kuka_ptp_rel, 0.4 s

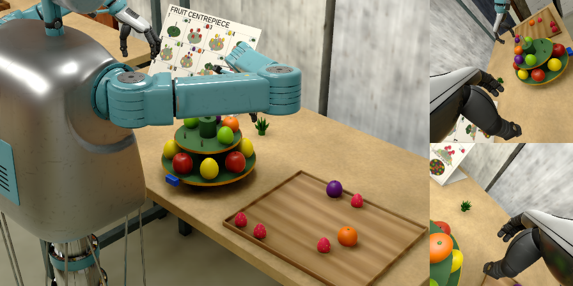R joints 92 41 -99 104 51 -66 73, 542 -170 1055, 0 0 -100, 100 0 0, 56, tips 15 11 124, 22 82 125, 4 82 125. L joints 61 57 -42 108 90 -78 -16, 459 237 1142, 0 -1 -100, -53 85 -1, 70, tips 15 -4 125, 21 -89 125, 4 -90 126. Torso joints 406. Base. Camera -697 -1177 1897, 62 60 -51, 69 -73 -2

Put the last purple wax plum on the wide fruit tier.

R: PTP_REL {A1 0.17, A2 10.45, A3 -3.92, A4 -4.31, A5 6.45, A6 15.85, A7 -19.87}
R: GRIP(56.0)
L: PTP_REL {A1 0.37, A2 -0.01, A3 0.12, A4 0.10, A5 0.15, A6 -0.32, A7 0.23}
L: GRIP(70.3)
SET_torso({t1 -2.5})
